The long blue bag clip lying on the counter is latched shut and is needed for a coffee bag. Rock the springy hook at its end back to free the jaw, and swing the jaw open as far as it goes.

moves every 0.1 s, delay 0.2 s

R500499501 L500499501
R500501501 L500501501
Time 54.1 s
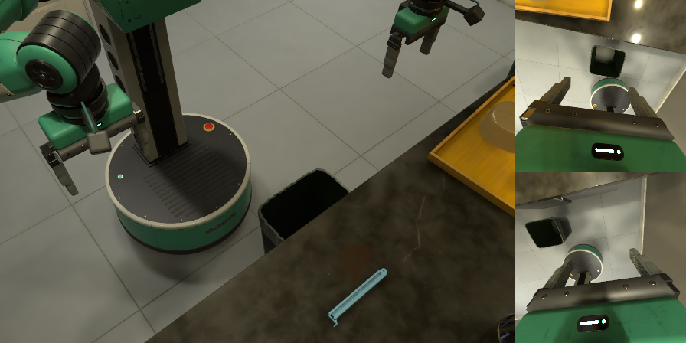C552 R443634351500600500422500437110e360614372 L577651438500600500422500437110e574633523

R499507501e502508499 L499507501e499508498
R499515502e502516500 L499515501e499516498
R499522501e502522500 L500522501e499522499
R500523501e502521500 L500523501e500521499
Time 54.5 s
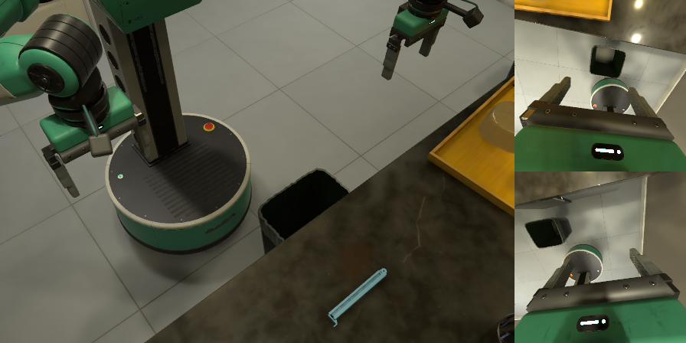C552 R443637351500600500422500437110e360618373 L577654438500600501422500437110e574636523

R500522501e502522500 L500522501e500522499
R500521502e503523499 L499521502e500523498
R500522501e503525499 L499523502e499524498
R499520501e502522499 L500520501e499521498
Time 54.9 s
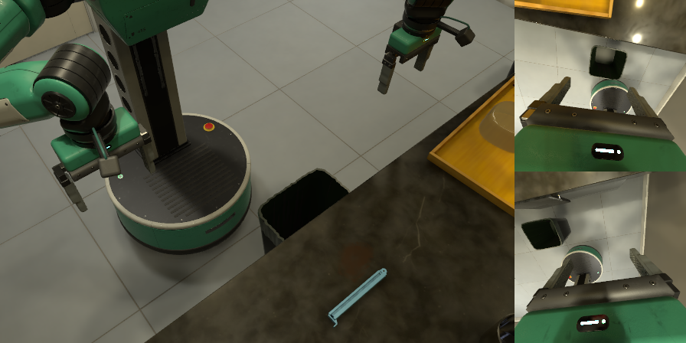C552 R443647351500600500422500437110e360627373 L577664438500600501422500437110e574646523

R499518501e502519499 L500518501e499519498
R499516502e502517499 L499516501e500518498
R500518502e503520499 L499519501e500520498
R500517501e504522499 L500518501e500521497
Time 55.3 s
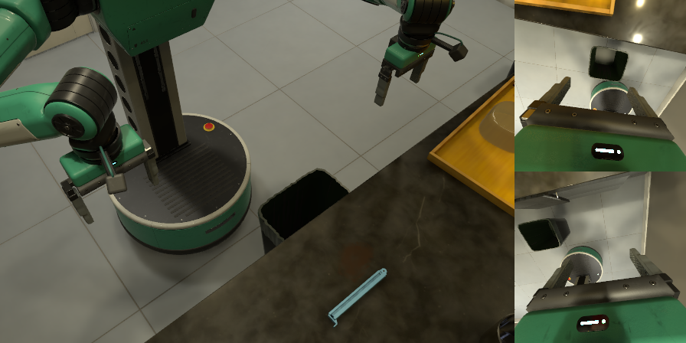C552 R443656351500600500422500437110e360635373 L577672438500600501422500437110e574654523

R500512501e505518499 L500513501e500517497
R500505501 Le499509496
hold
hold
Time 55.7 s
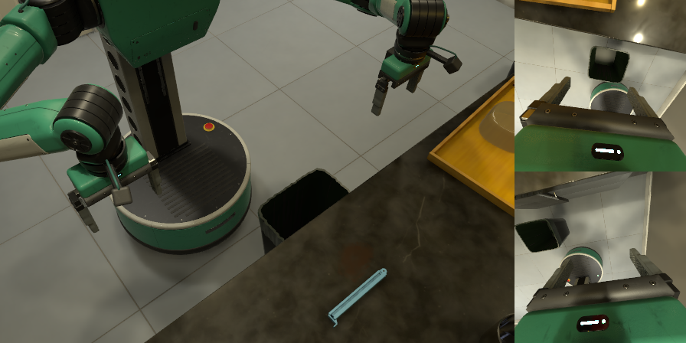C552 R443661351500600500422500437110e360642372 L577678438500600501423500437110e574661523

R499500501
hold
R503499500499500500460 L500499498499500500500
R515500495498501498460e510493498 L498498485496501498500e500488493
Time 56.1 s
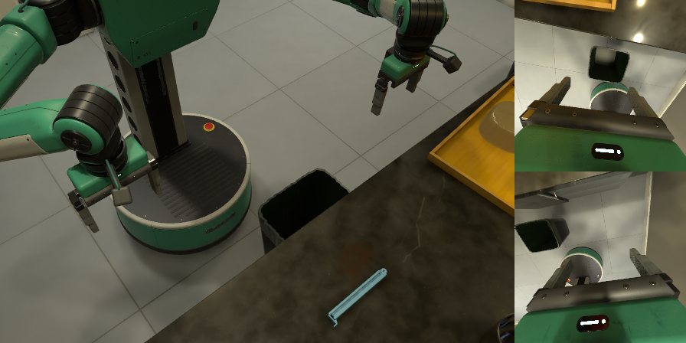C552 R443661351500600500422500437110e360641372 L577678438500600501422500437110e574661523

R530502489497502496460e518485497 L496497470493503496500e500477488
R543504483495503494460e527485495 L494497457491504495500e498472481
R550506480493503493460e535493495 L493497449489504494500e494477476
R554507478493503492466 L493497445488504493500
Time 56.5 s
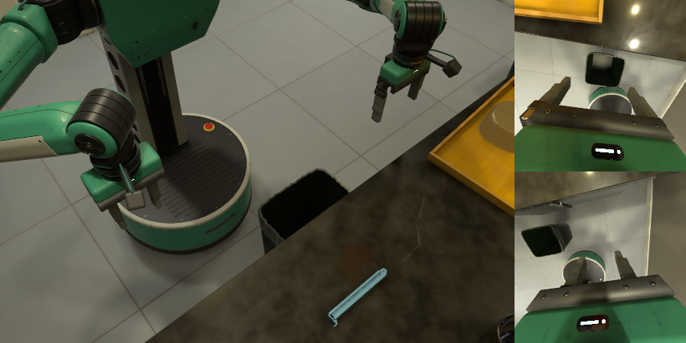C552 R457662345506600495420501440024e366637371 L575677424505599491420498440110e574653519

R554509479493504492500 L492498444488505493500
R554510479493504492500 L492500444488505493500
R554511479493504493500 L492501444487505493500
R553511479493503493500 L492502445487505493500
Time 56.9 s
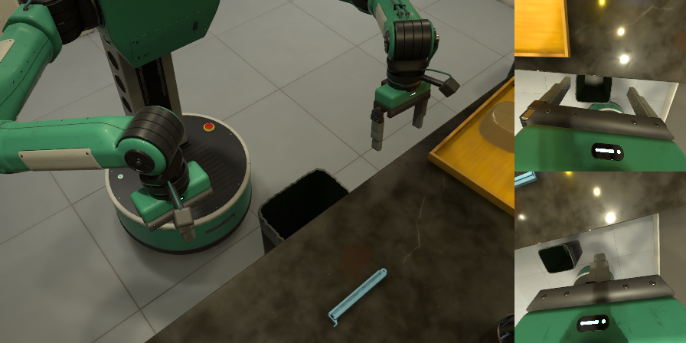C552 R479667336515598485418505444000e382637370 L573677400513596475416497446110e569650506

R553512479492503492500 L492503445487505493500
R552514479492503492500 L492504445488505493500
R552516480492504492500 L492505445488505493500
R552516480493504492500 L492506445487504493500
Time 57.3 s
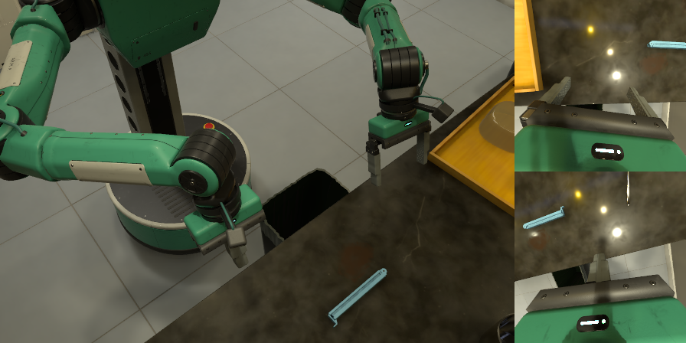C552 R498671328523595477416507447000e399639371 L571679380519590460413497451110e562651493

R552517480493504492500 L492507446487504493500
R552518480492503492500 L491509447488505493500
R550519480492503492500 L491510448488505493500
R545518482493503493500 L492510452488504494500
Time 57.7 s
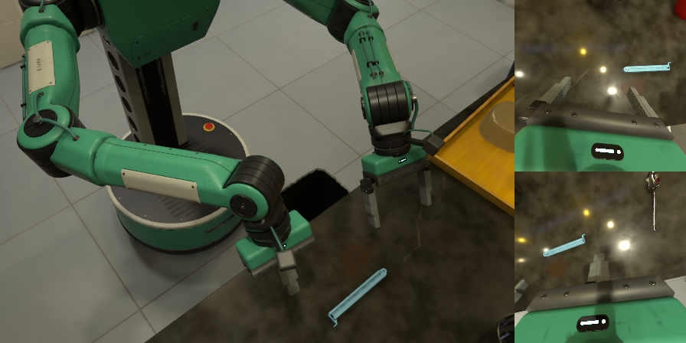C552 R519679319531589467414511450000e418642376 L568682357524580445409498458110e551653480

R540516485494503494500 L493508458489504494500
R532512489495503495500 L494506468492503495500
R522508493496502496500 L495505479494502497500
R510504497 L497502490
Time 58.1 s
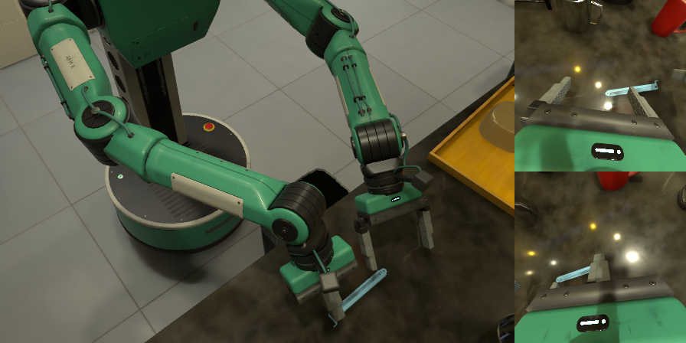C552 R536686312537584459413515453000e438644387 L565686339526569433407500463110e538654469

hold
L499498502499500499500
hold
L500499502
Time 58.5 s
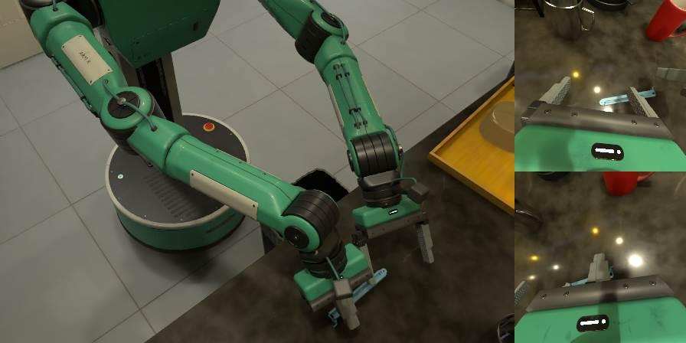C552 R539687311538582457413516453000e443644390 L565687336527567431407500464110e535655467

hold
hold
hold
hold
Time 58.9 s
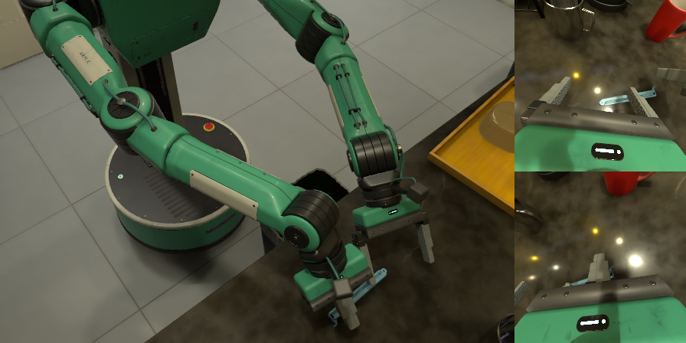C552 R539687311538582457413515453000e443644390 L565687336527567431407500464110e535655467

L499498503
L498497504
hold
hold
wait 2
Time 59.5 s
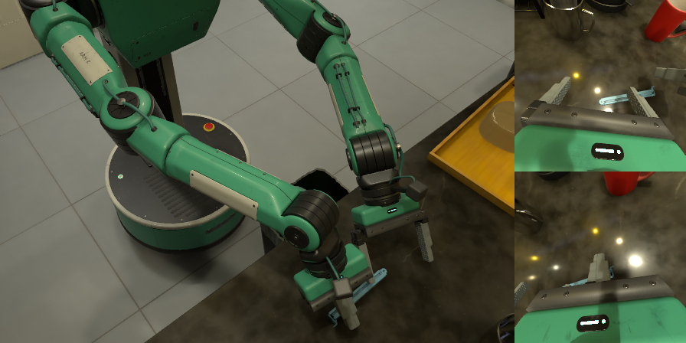C552 R539687311538582457413515453000e443644390 L565686336527567431407500464110e535655467

R497507502 L501508499
R496515502 L503517497
R496518502 L502519498
R497513502 L499513501
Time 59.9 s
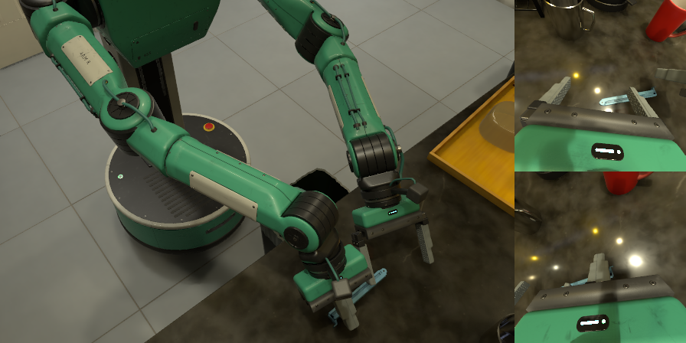C552 R539691311538582457413515453000e442646390 L566690335527567431407500464110e533656465

R497509503 L499509503
R497507504 L499508503500500500500
R496505503 L500510503
R496504502 L500513503
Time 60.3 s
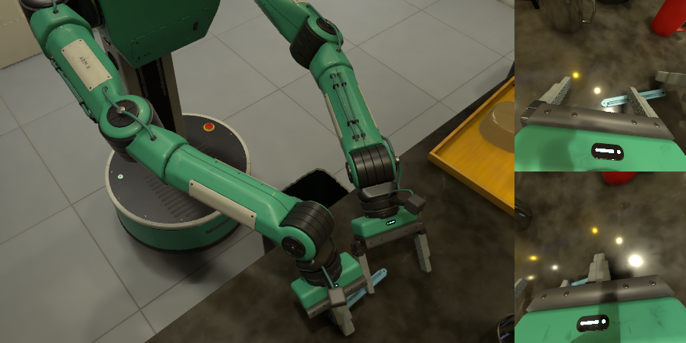C552 R538695311538582457413515453000e441649389 L566694335527566430407499464110e531657465

R495502501 L500515503
R494501502 L500516503
R493500501
R493501500
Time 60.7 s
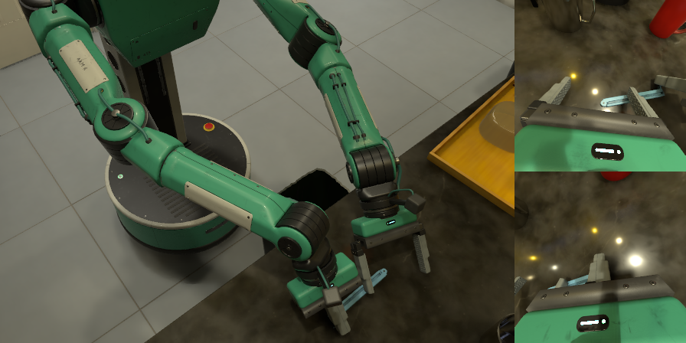C552 R536696312538582457413515453000e438650387 L565694335525565428407497464110e531658465

R494501501 L501516504
R492501501500500500500
R492501502
R493501502
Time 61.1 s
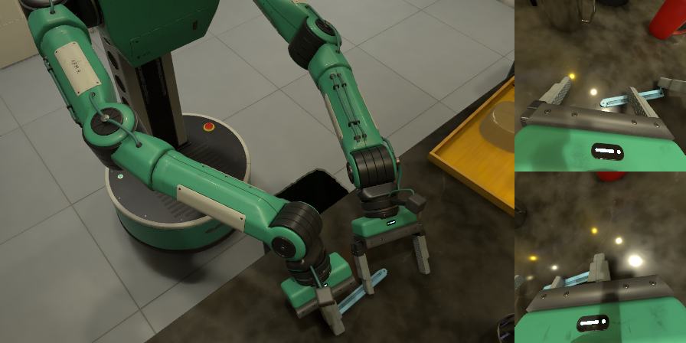C552 R534696312538582457413516453000e433651384 L565695335525564428407495464110e531659465

R493500504 L501515504
R491500508
R488499518
R486500528
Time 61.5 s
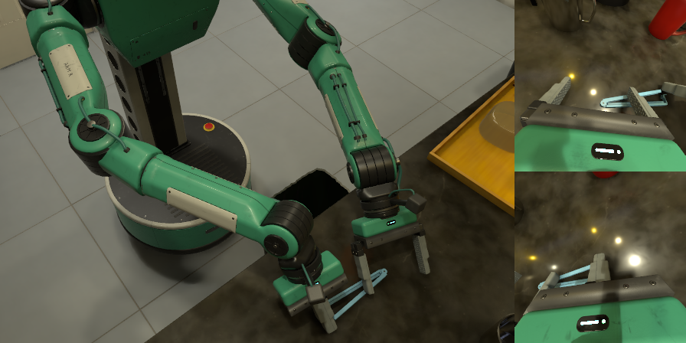C552 R530696313538582457413516453000e427651381 L565695334525564428407495464110e531659465

R483500537
R483501543
R487500541
R493499534
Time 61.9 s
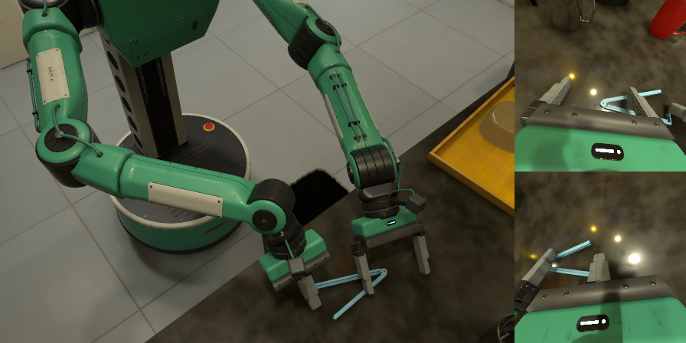C552 R524696327538581456413516453000e413652375 L565695334525565428407495464110e531659465

R499494518
R504489501
R514487483
R523490471
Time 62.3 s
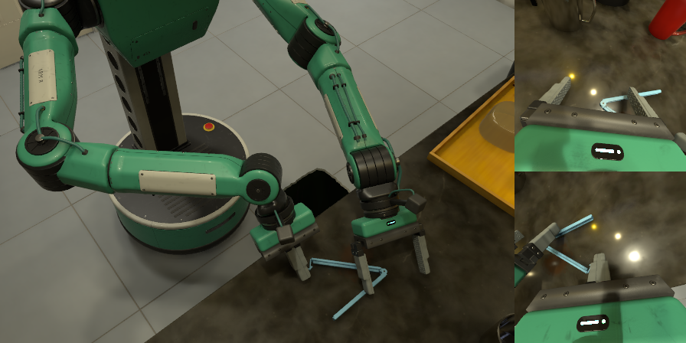C552 R522694335539581457413516453000e410651374 L565695334525565428407495464110e531659465

R528496465
R527500465
R520504474
R512506485
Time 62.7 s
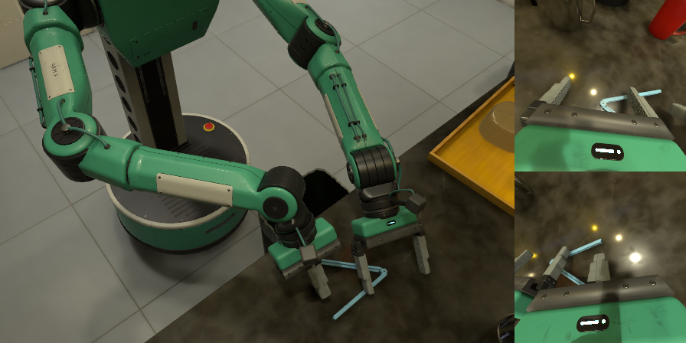C552 R533692321538582457413516453000e425649379 L565695334525565428407495464110e531659465

R505507494
R502507498
R500507499
R500506500
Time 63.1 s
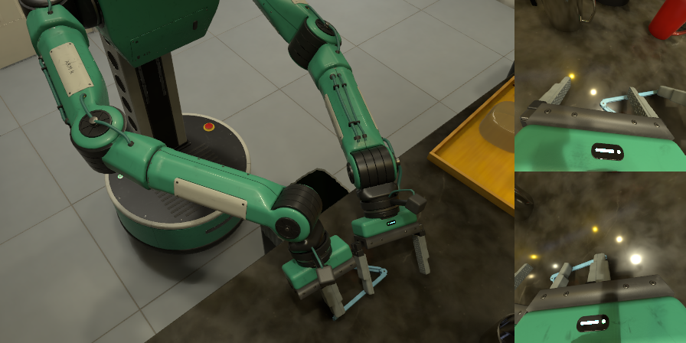C552 R535695318538582457413516453000e431650382 L565695334525565428407495464110e531659465

hold
hold
hold
L501505504
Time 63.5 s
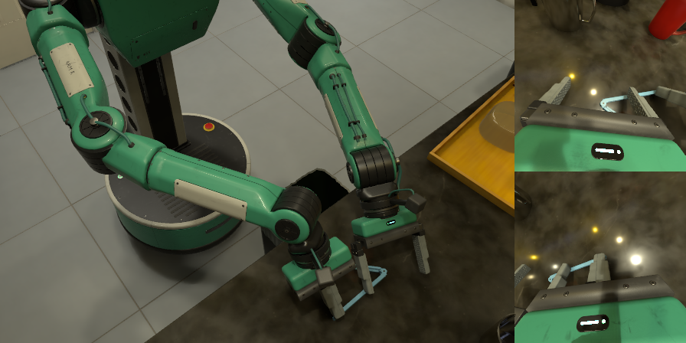C552 R535695318538581457413516453000e430650382 L565695335525565428407495464110e531659465

L500496505
L496492506
L491491509e511497506
L489495512
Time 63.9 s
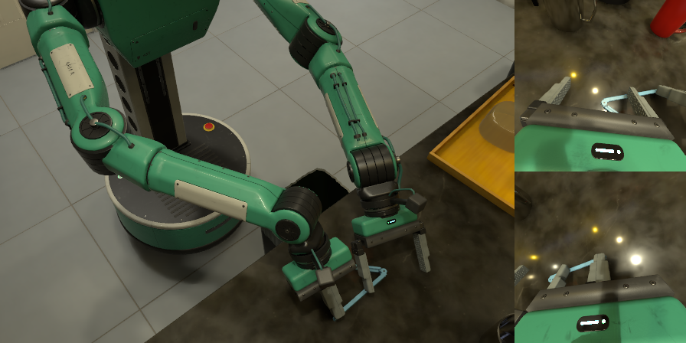C552 R536695318538582457413516453000e430650382 L565694335526567430407498464110e532658466

L488501512
L491508508501500500500
L496510505
L500507507502500501500
